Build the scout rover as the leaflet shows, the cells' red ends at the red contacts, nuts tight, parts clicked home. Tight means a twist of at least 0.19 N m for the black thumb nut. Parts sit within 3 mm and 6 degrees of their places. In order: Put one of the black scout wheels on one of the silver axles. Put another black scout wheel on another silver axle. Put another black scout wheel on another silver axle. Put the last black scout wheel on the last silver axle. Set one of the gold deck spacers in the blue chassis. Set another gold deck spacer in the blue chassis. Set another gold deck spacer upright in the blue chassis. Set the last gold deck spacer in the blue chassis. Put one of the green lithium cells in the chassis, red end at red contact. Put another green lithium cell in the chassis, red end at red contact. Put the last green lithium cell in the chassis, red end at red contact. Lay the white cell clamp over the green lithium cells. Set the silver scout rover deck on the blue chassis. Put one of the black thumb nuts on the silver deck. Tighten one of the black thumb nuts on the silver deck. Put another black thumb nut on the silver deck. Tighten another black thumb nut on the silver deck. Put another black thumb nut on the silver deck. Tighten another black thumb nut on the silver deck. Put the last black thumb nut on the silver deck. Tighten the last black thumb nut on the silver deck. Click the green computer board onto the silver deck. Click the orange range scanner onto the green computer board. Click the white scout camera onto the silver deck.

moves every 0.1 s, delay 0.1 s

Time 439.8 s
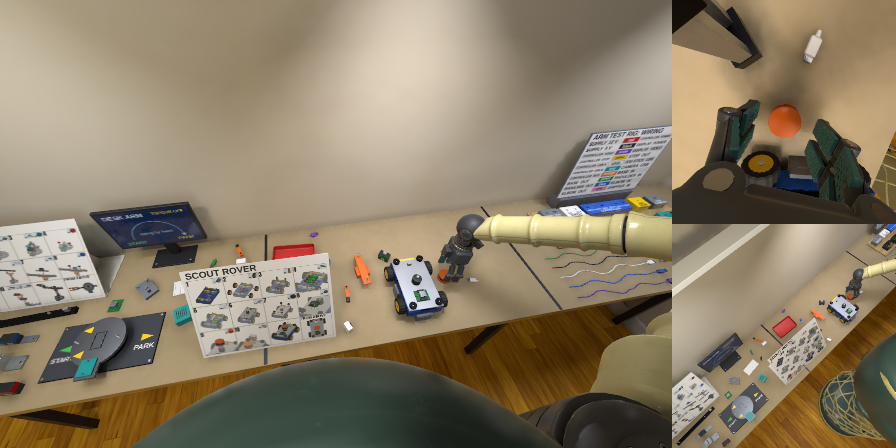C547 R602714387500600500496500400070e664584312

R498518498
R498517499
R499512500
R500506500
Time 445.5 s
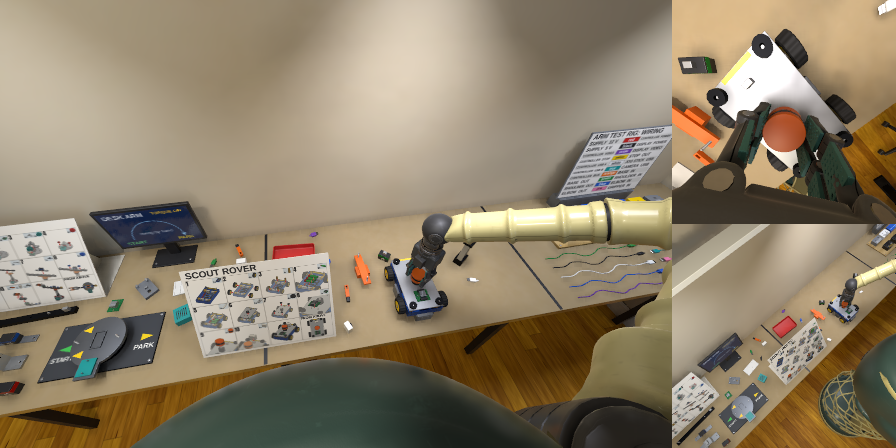C547 R568698372499600500564500423046e659579320

hold
hold
R499497501500500500515
R498496501500500500508
hold
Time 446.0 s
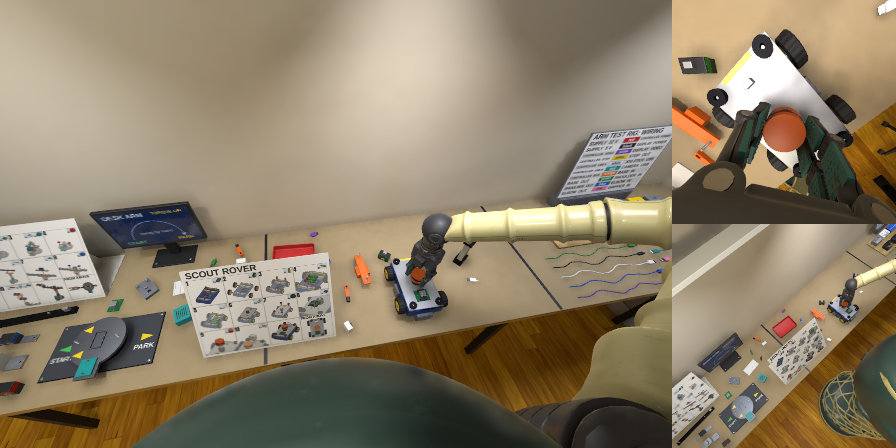C547 R568697372500600500564500423054e659579321

hold
hold
hold
hold
R500487499
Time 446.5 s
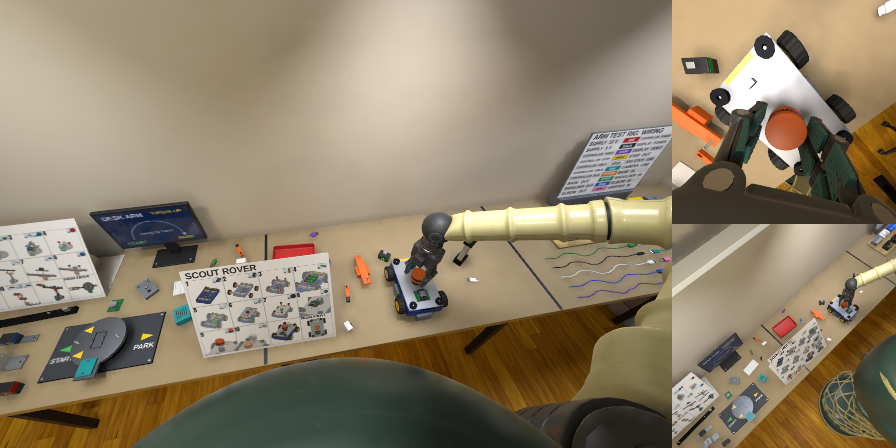C547 R568697372499600500564500423054e659579321

R497475500
R484472506500502500500
R469476511499505500506
R453487519499511500500
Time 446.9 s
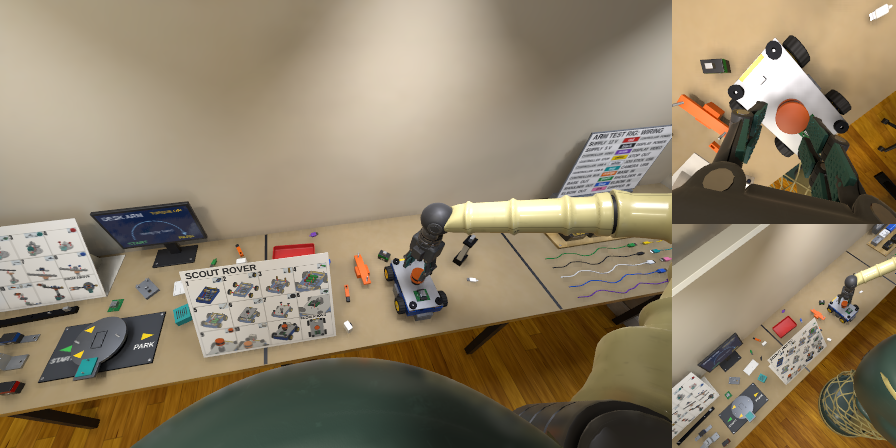C547 R563687374499600500562500422054e659577321

R443499523500516500500e459501549
R439506523500519500500e452506551
R439508522500522500500e450507548
R439509522501524500500e449508544
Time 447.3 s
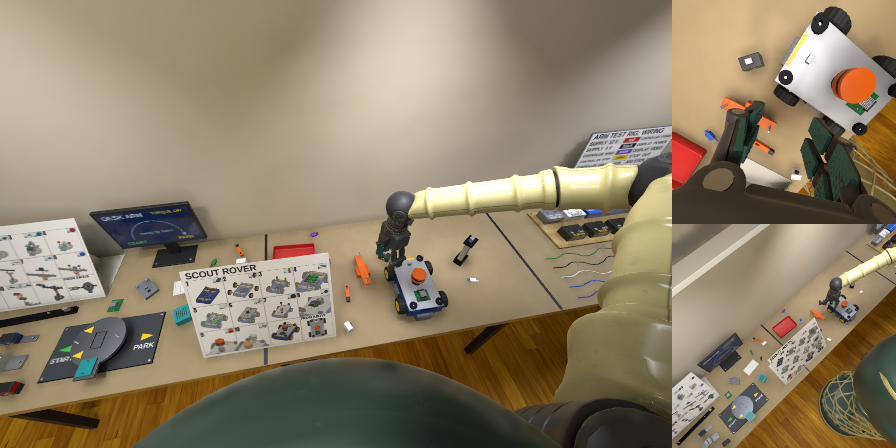C547 R539687383499600499541499409060e642576340

R438509522501525500500
R437509521501526500500
R437509520501527501500e447514531
R437510518501527501500e446518527
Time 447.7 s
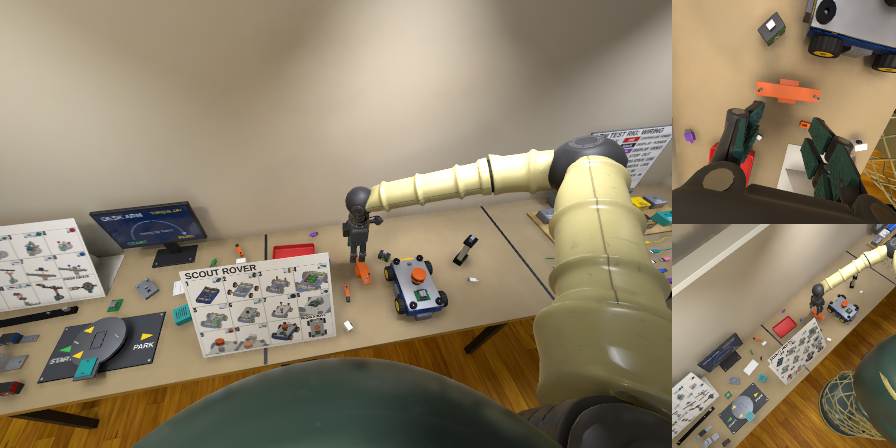C547 R513691393500600500503500400060e618579358

R436509517501528500500e443515525
R437510515501529500500e444514521
R437512512501529500500e444518517
R436510509501529501500
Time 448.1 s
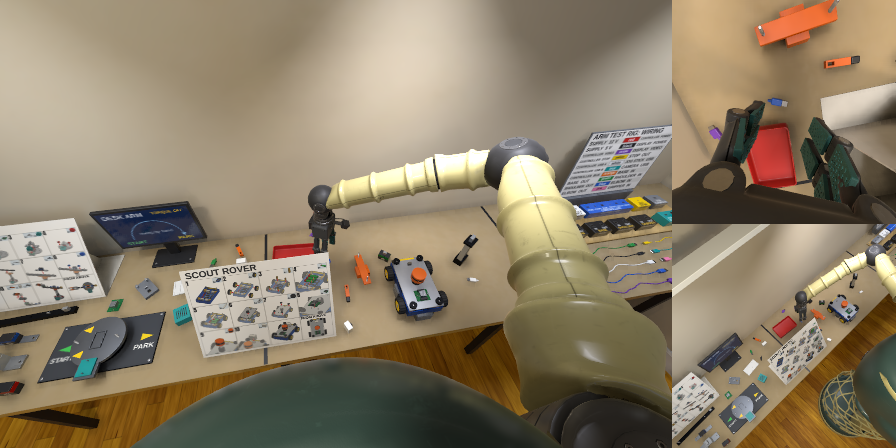C547 R485696400500600500461500408060e593586369

R435510505501528501500
R435510503501528500500
R435511501501527500500
R434510500501526500500e439517501
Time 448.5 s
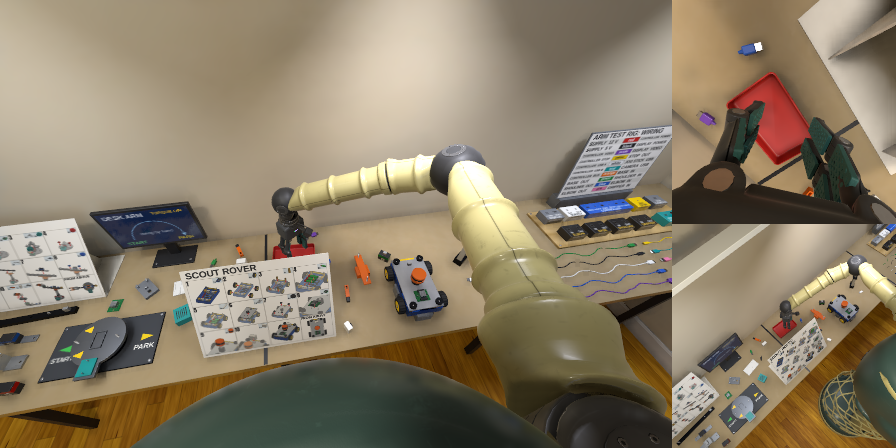C547 R456700402500600499426500433060e566593375

R434508499501525501500e441519497
R435508499501523501500
R436508501501522500500
R436509501501520500500
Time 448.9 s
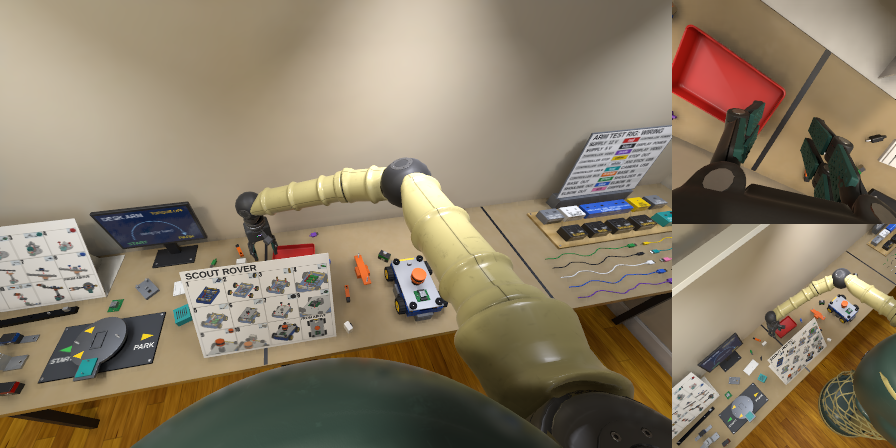C547 R428704402500600499407500464060e539601374

R441509501501516500500
R458510501501511501500
R477511501502506501500
R492507502
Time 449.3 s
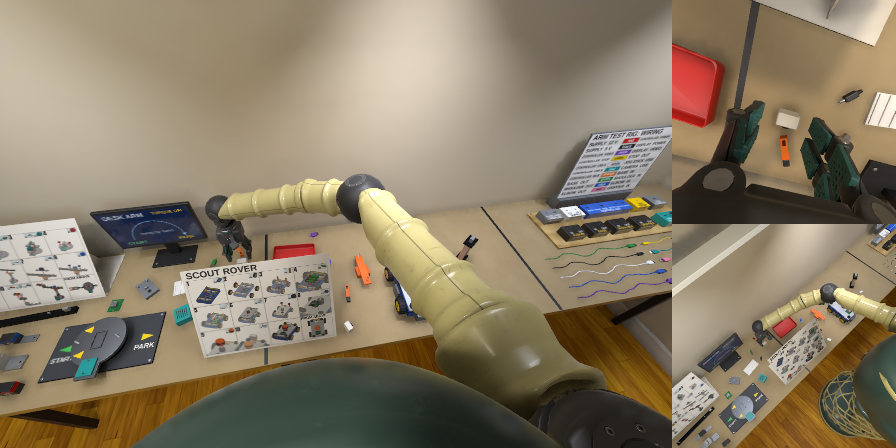C547 R406708402501600499401500484060e514607367

hold
hold
R500500500500500500500
hold
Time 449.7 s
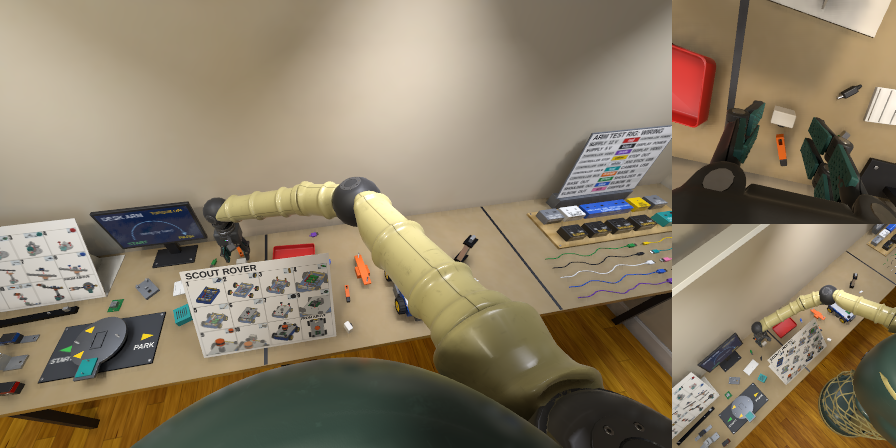C547 R404710402500600500401500485060e511609366

hold
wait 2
R501500500
hold
R501500500
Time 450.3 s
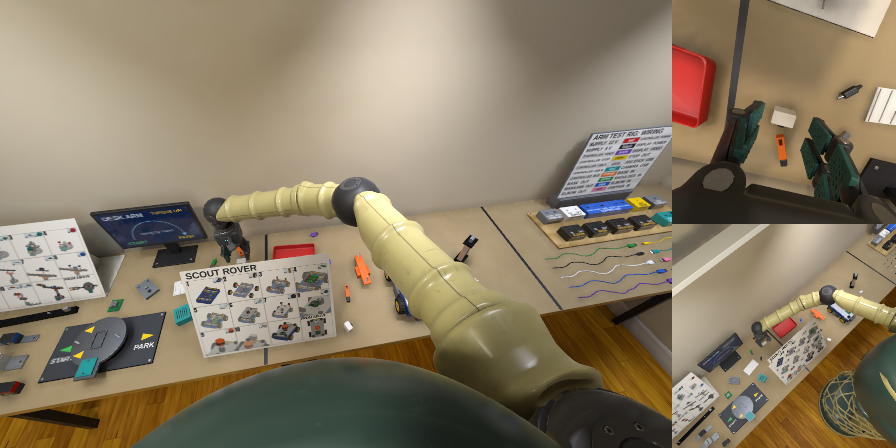C547 R405710402500600500401500485060e511609366

hold
hold
hold
R499508501500499500490
R498516501
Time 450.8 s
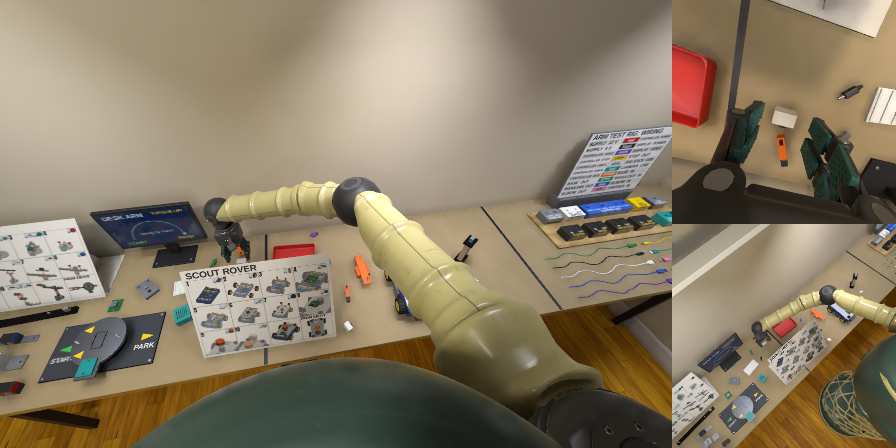C547 R405710402500600500401500485060e511609366

R498520499500499500500
R499518500
R500514499
R500508500
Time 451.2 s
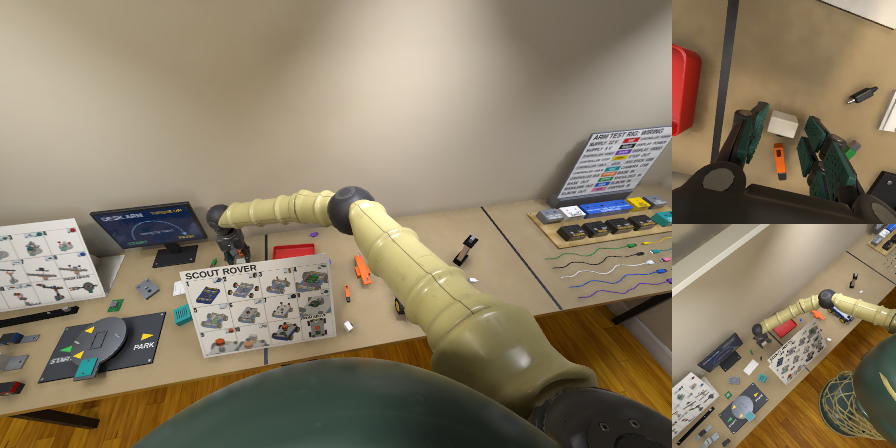C547 R404718402500600500401500484050e508614363

R500504500
R500502500
hold
R500500500500500500460
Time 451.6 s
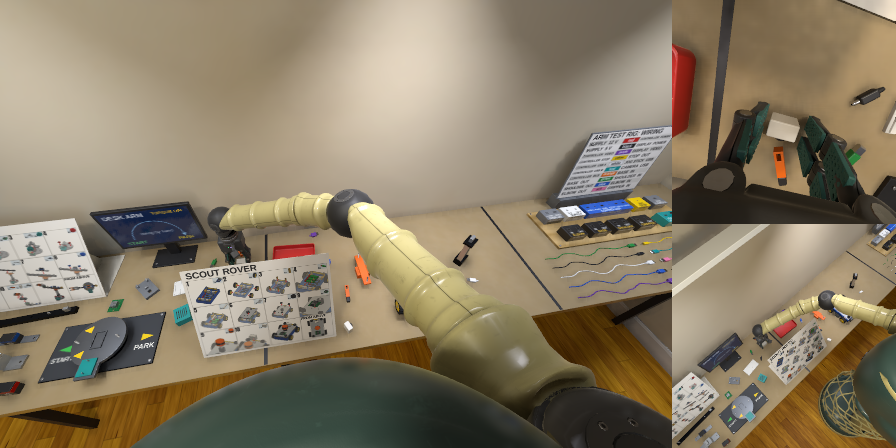C547 R404720402500600500401500484050e508615363

R500500500500500500460
R500500500500500500460
R500500500500500500490
R500500500500500500490
R500500500500500500490
R500499500
R500495500
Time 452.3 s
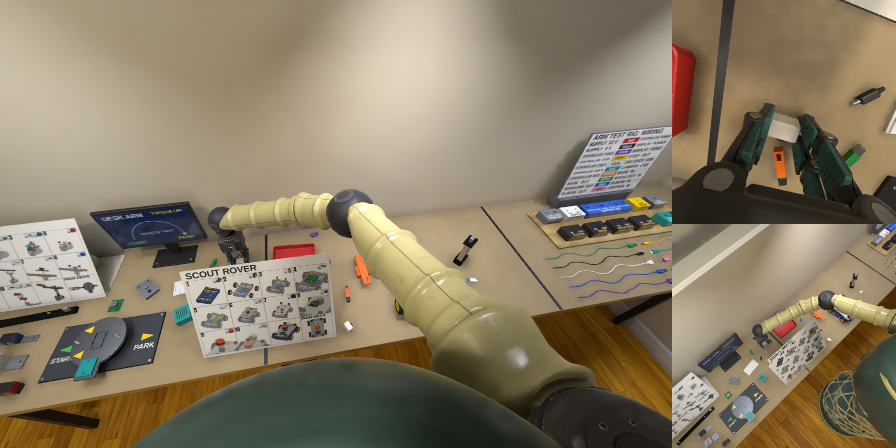C547 R404720402500600500401500484035e507615363

R500490500
R500484500
R500480500
R500486500
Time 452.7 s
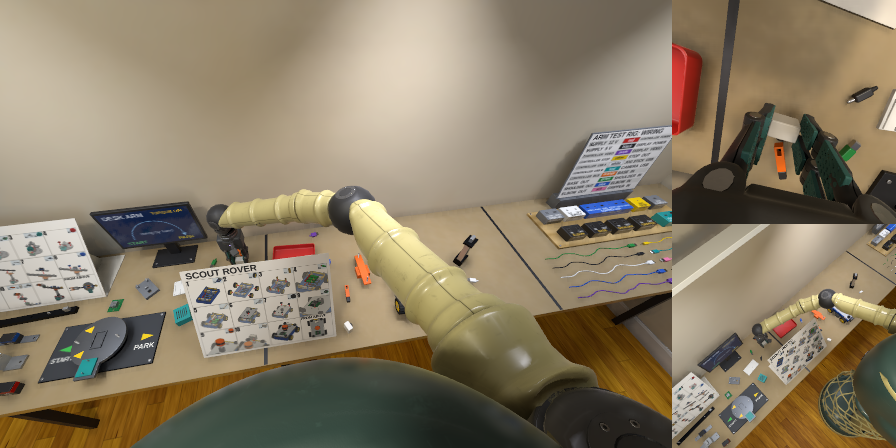C547 R404716402500600500401500484035e509613364

R500495499
hold
hold
R508492500
